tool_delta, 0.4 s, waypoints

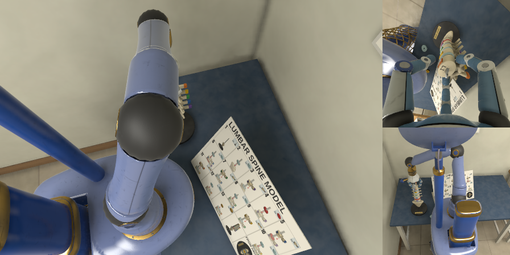R -98 694 462, 1 100 0, 98 -1 21, 48, tips 0 -33 147, 28 15 146, -28 15 146. Base. Camera 1001, -3 91 42, 100 3 0

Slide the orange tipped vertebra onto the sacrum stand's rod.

R500497500500500500506t500500500i503506500m497503501 B500500500
